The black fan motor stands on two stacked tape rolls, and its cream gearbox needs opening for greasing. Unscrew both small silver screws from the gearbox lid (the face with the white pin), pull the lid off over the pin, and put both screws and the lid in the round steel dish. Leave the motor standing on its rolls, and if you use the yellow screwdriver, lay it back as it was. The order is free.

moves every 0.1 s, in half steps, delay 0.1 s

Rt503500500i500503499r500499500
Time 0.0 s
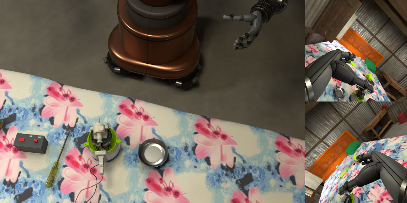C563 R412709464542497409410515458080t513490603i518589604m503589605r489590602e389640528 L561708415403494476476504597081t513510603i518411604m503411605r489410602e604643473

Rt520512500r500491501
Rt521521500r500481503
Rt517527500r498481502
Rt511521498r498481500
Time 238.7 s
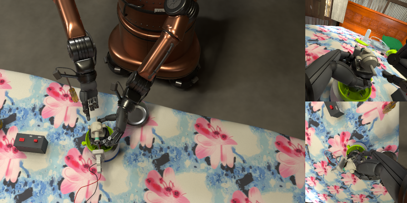C563 R454762371520526406494597525000t527566579i524592602m505534554r492532550e431712481 L459783364413534465463500593060t513499605i517427606m503426606r489422602e528735460

Lm500511498
Lt502466494i499520497m500512498r500505500
Lr500506500
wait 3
L504498500
L506498499
L508500499
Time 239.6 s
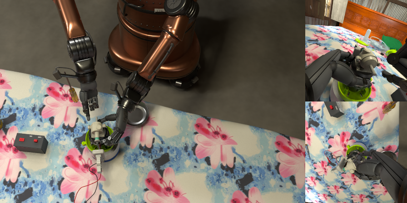C563 R454762371520526406494597525000t527566579i524592602m505534554r492532550e431712481 L459783364413534465463501593056t513497605i517428605m503428605r489423602e528734460

L508500501
L506498501
hold
hold
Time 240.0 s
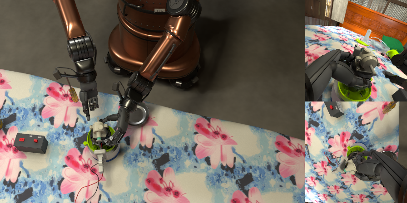C563 R454763371520526406494597525000t527566579i524592602m505534554r492532550e431712481 L460783364413534465463501593056t513497605i517429605m503428605r489424602e530734459

hold
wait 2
R503498492500502500500
R507498483500504500500 L502500500
R507498483500504500500
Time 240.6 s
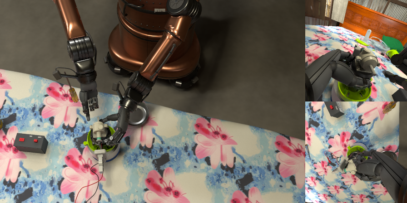C563 R454762370520526405494597525000t527566579i524592602m505534554r492532550e432713481 L460783364413534465463501593056t513497605i517429605m503428605r489424602e530734459

R503498488
R503498492
R502500498
hold
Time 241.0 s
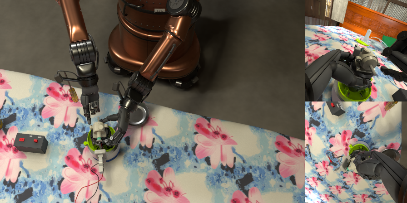C563 R455762367518526405495597526000t527566579i524592602m505534554r492532550e437713479 L460783364413534465463501593056t513497605i517429605m503428605r489424602e530734459

hold
hold
R502498498
R504498496
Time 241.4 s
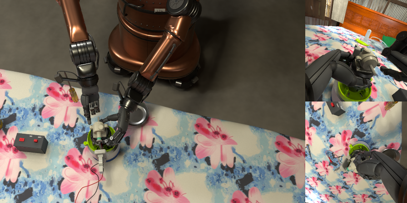C563 R455762367518526405495597526000t527566579i524592602m505534554r492532550e437714479 L460783364413534465463501593056t513497605i517429605m503428605r489424602e530734459

R504500496
Lt501465494r501505500
R500498498
hold
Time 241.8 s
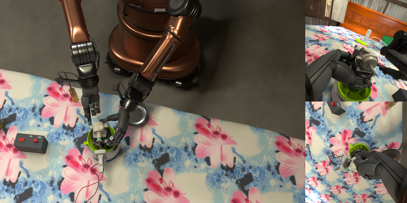C563 R455762367518526405495597526000t527566579i524592602m505534554r492532550e439714478 L461783364413534465463501593056t513497605i517429605m503428605r489424602e530734459

hold
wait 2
R500498498i500499501
R500494498
hold
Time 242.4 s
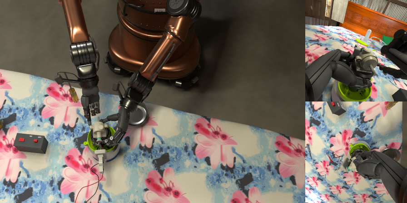C563 R455762366518526405495596526000t527566579i524593602m505534554r492532550e439714478 L461783364413534465463501593056t513497605i517429605m503428605r489424602e530734459

R502494498
Ri500497501
R504496500
R504498500
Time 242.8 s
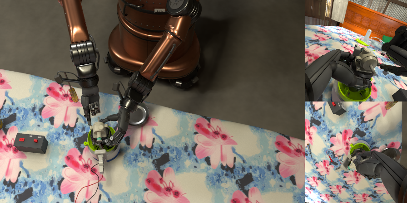C563 R455761366518526405495596526000t527566579i525593602m505534554r492532550e440713478 L461783364413534465463501593056t513497605i517429605m503428605r489424602e530734459

hold
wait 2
R504500498
Ri498498500
R506502499
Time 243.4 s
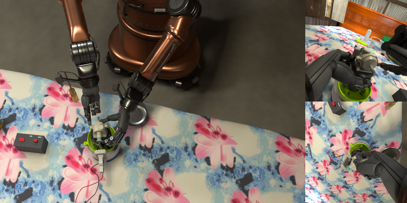C563 R456761366518526405495596526000t527566579i525592602m505534554r492532550e440713478 L461783364413534465463501593056t513497605i517429605m503428605r489424602e530734459

hold
R506502499i498498501
R504504498i498499501 Lt500466494m501511498
hold
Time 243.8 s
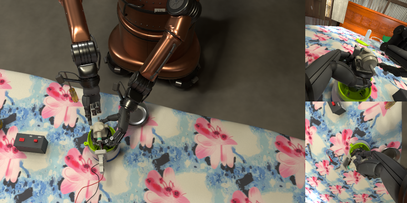C563 R456761366518527405494596526000t527566579i525591602m505534554r492532550e440713478 L461783364413534465463501593056t513497605i517428605m503428605r489424602e530734459

Ri497499501
Ri497500500
L498498502
R506502497i498501500
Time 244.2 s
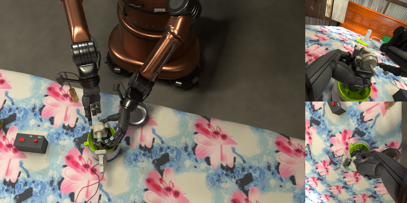C563 R456762366517527405494596526000t527566579i524591602m505534554r492532550e440713477 L461783364413534464462500593056t513496605i517428605m503428605r489423602e530734459

Ri498501500
Ri498501500
hold
R506502499
Ri498501500
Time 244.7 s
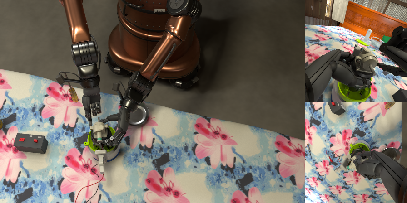C563 R456762366517527405494596526000t527566579i524592602m505534554r492532550e440713477 L461783364413534464462500593056t512496605i517428605m503428605r489423602e530734459

R506502497i498501500
Ri499500500
R502498500498500498500
R502498498i500499500
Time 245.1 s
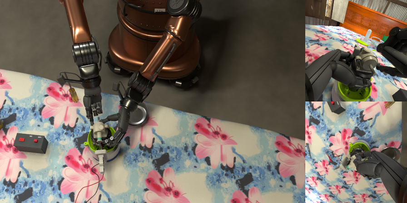C563 R457762366518527405495596526000t527566579i523595601m505534554r492532550e441714477 L461783364413534465462500593056t512496605i517428605m503428605r489423602e530734459

Ri501498501
Ri501497501
Ri501496501
Ri501495502
Ri501495502
Ri501495502
R500500500i500494502
R498502498i500494502
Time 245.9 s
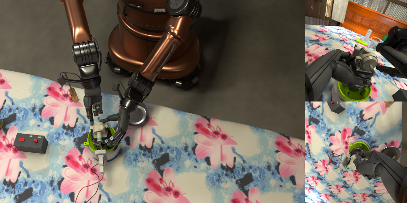C563 R457762366518526405495596526000t527566579i524594601m505534554r492532550e441714477 L461783364413534465462500593056t512496605i517428605m503428605r489423602e530734459

Ri500494502
R498502498
R496502498
hold
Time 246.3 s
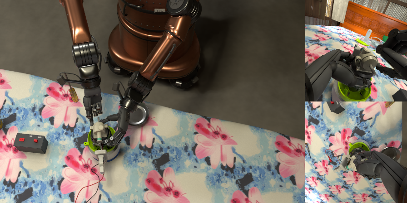C563 R457763366518526405495596526000t527566579i524592602m505534554r492532550e441714477 L461783364413534464462500593056t512496605i517428605m503428605r489423602e530734459

R496500496
R496500498
Ri501496501
hold
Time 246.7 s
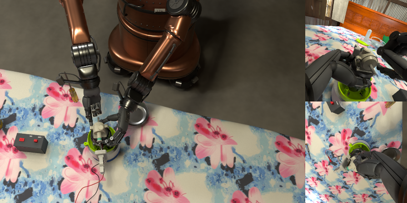C563 R456763366518527405496596526000t527566579i523592602m505534554r492532550e440714478 L461783364413534464462500593056t512496605i517428605m503428605r489423602e530734459

Ri502497501
Ri502496501
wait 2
R496498498i501496502
hold
R496496496i501497502
R496494496i501498501
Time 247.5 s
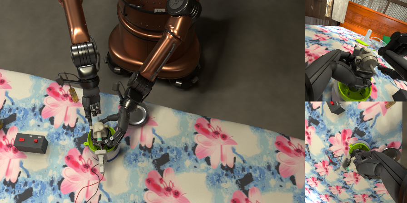C563 R456763366518526405496596526000t527566579i524591602m505534554r492532550e440714478 L461783364413534464462500593056t512496605i517428605m503428605r489423602e530734459

R496494498
hold
R498496498
Ri499499500
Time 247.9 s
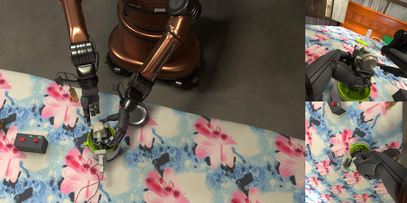C563 R455762366518526405495597526000t527566579i526591603m505534554r492532550e440714478 L461783364413534464462500593056t512496605i517428605m504428605r489423602e530734459

hold
Ri498499500
Ri498499500
Ri498500500
R502498500
R502496500
R504496500
R506494499
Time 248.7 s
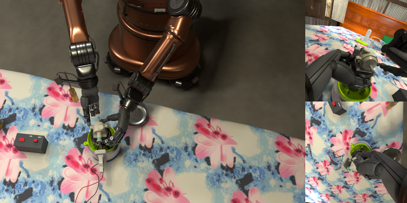C563 R455762366518526405495597525000t527566579i525592602m505534554r492532550e440714478 L461783364413534465463500593056t512496605i517428605m504428605r489423602e530734459

Ri498499500
R506496499
R506498499
Ri497499501 Lt502467495i500520498r500506501
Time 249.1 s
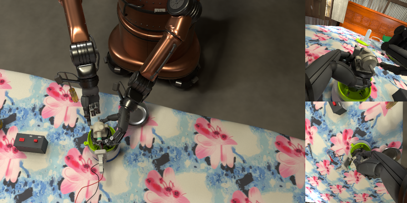C563 R455761365518526405495597525000t527566579i525592601m505534554r492532550e440713477 L461783364413534465463500593056t512496605i517428605m504428605r489423602e530734459

Ri496498501
R504500500
Ri496498501
Lr500505500
hold
R499496508498500502500i496498501
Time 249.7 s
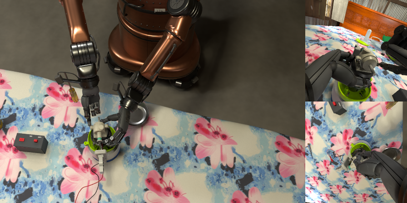C563 R456761365518526405494597525000t527566579i525592602m505534554r492532550e441713477 L461783364413534465463500593056t512496605i517428605m504428605r489423602e530734459

R498490520496498504500
R493480535493496513500i496499501
R484474546488494525500i501501500
R483468552483490536500i503501499
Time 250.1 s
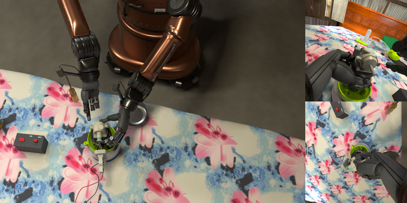C563 R454758371518524404486597521000t527566579i521591603m505534554r492532550e433709480 L461783364413534465463500593056t512496605i517428605m504428605r489423602e530734459

R481464554480488542500i503501499
R481460556478488546500
R481460556478490546500e459464534
R479462556478488546500
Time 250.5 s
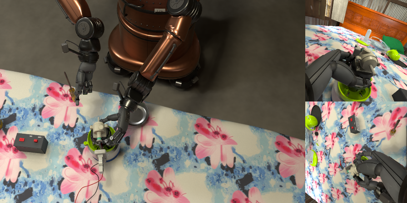C563 R450750383520514403454589504000t527566579i524592602m505534554r492532550e420697488 L461783364413534465463500593056t512496605i517428605m504428605r489423602e530734459

R475466556478488548500
R471476557478488548500
R467488555476488548500
R459500556476488548500
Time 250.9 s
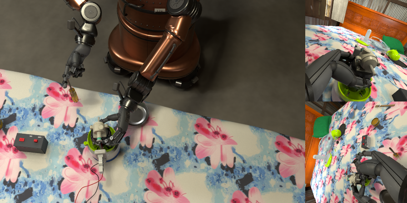C563 R443743395525505403426566484000t527566579i524592602m505534554r492532550e412691496 L461783364413534465463500593056t512496605i517428606m504428605r489423602e530734459

R457506558478488546500
R455510558476490546500
R455512556476488548500
R457512556478488548500
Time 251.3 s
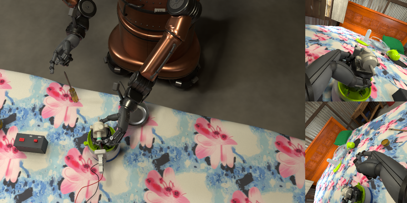C563 R434745408533499406410531468000t527566579i524592602m505534554r492532550e404693503 L461783364413534465463500593056t512497605i517428606m504428605r489423602e530734459

R457512556478488548500
R466508543481490536500
R484504522489496517500
hold
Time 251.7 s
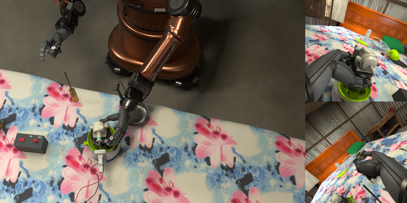C563 R426747418541496409409499459000t527566579i524592602m505534554r492532550e399696510 L461783364413534465463500593056t512496605i517428606m504428605r489423602e530734459

R502498500500500500500
hold
Rt500498502m500500501
Rt499487513i498499501m500498511r500498504
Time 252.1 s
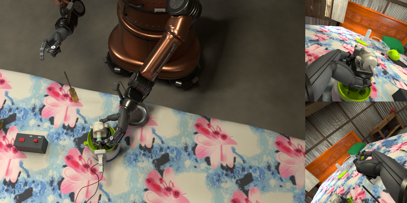C563 R426747419541496409409498459000t527566579i524592602m505534554r492532550e398696510 L461783364413534465463500593056t512497605i517428606m504428605r489423602e530734459

Rt495461526i496497502m499508534r500499523
R500500500t491441524i494497502m499535548r499517546
Rt489438512i495495502m498555539r498547548
Rt490461502i497498501m499548519r498554531
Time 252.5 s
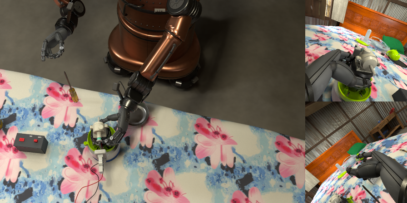C563 R426747418541496409409498459033t522523606i519590604m503549596r491535584e398696510 L461783364413534465463500593056t512497605i517428606m504428605r489423602e530734459

Rt493477496i499500500r499539509
Rt496489497m500511499
Rr500511498
Rt499497499m500502500
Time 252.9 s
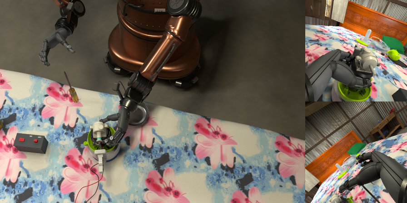C563 R426747418541496409409498459080t513491604i518589604m503588605r490583603e398697510 L461783364413534465463500593056t512497605i517428606m504428605r489423602e530734459

hold
R500526500
R498574502 Lt503467494m499511498r501505500
R496606502
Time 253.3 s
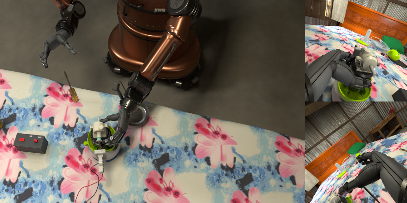C563 R426752418541496409409498459080t513490603i518589604m503589605r490590602e398699509 L461783364413534465463500593056t512497605i517428606m504428605r489423602e530734459

R494616503
R496616502
R498612500
R500602496
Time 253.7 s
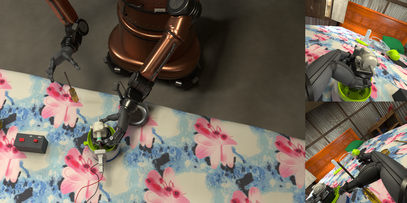C563 R425777419541496409409498459080t512490603i518589604m503589605r490590602e401719507 L461783364413534465463501593056t512497605i517428606m503428605r489423602e530734459

R503590492500500502500
R507574485
R510560479
R510552475
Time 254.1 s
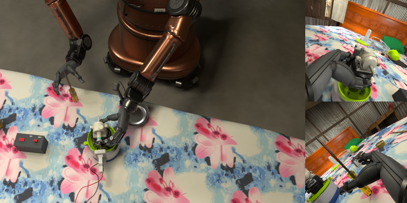C563 R426796416542496409409497458080t512490603i518589604m503589605r490590602e409737504 L461783364413534465463501593056t513497604i517428606m503428605r489423602e530734459

R510550473
R510538479
hold
hold
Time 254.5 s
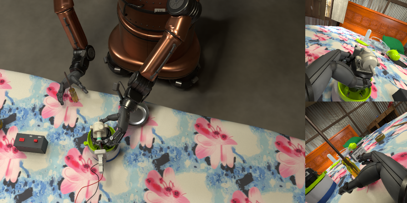C563 R428805411542496409409497458080t512490603i518589604m503589605r490590602e419747502 L461783364413534465463501593056t513497604i517428606m503428605r489423602e530734459

hold
R500500500
hold
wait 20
R507500483500502500500
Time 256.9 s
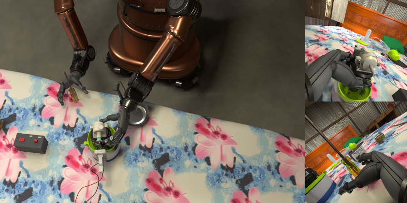C563 R428805411541496409409497459080t512490603i518589604m503589605r490590602e419748502 L461783364413534465463501593056t513497604i517428606m503428605r489423602e530734459

R515500467
R517500464
R513502469502502500500 Lt502466495m501511498r500505500
R508500475
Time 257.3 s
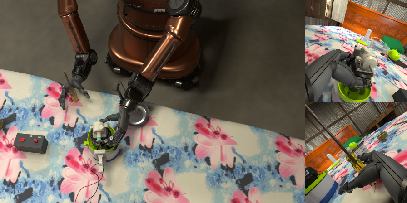C563 R431806405541496409409497459080t512490603i518589604m503589605r490590602e424749499 L461783364413534465463501593056t513497604i517428606m503428605r489423602e530734459

R509500483
R505498488
R505500491
R504500496
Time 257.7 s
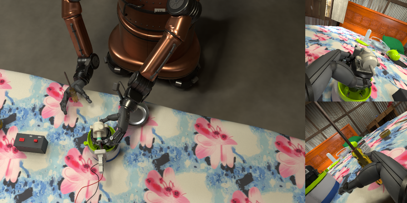C563 R432806401540497408408497460080t512490603i518589604m503589605r490590602e428751497 L461783364413534465463501593056t512497605i517429606m503428605r489424602e530734459

hold
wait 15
Ri500497501m500494501r500496501
Ri501495502r499494501
Ri502495502m499494501r498494501
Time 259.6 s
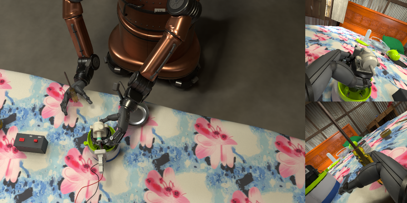C563 R433806400540497408408497460080t512490603i518589604m503588606r490589602e429751497 L461783364413534465463500593056t512497605i517429606m503428605r489424602e530734459

Ri502494501m499494500r498494501
Ri502494501m500494500r498494501
Ri502494501m501495500r498494501
Ri502494501m501495500r498494501
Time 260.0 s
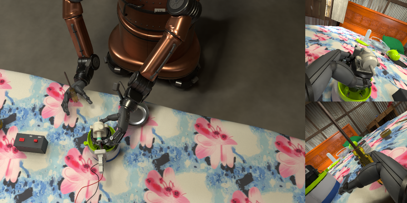C563 R433806400540497408408497460078t513489603i520581606m502580606r487581604e429751497 L461783364413534465463500593056t512497605i517429606m503428605r489424602e530734459

Ri502494501m501495500r499494500
Ri501494501m500495500r500494500
Ri500494500m500495499r500495500
Ri500494500m500495499r501495500
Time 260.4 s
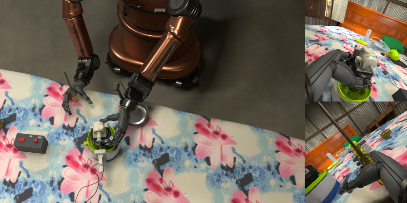C563 R433806400540497408408497460072t513489603i522574608m503574606r486574604e429751497 L461783364413534465463500593056t512497605i517429606m503428605r489424602e530734459

Ri500494500m500495499r501495500
Ri498482498m501483496r503482497
R500498498i497482497m501483495r502482497
Ri497482496m500483494r502483496
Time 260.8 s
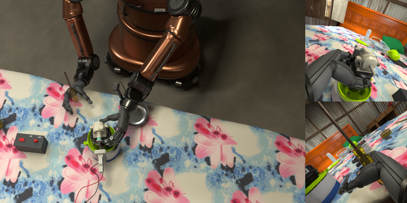C563 R433806400540497408408497460063t513489603i522564607m504566605r487565604e429751497 L461783364413534465463500593056t512497605i517429606m503428605r489424602e530734459

R502500498i497483494m500485492r502484493
Ri498484493m500486491r502485492
R500498500i498484491m500487490r502485491
Ri499489492m500488489r502487490
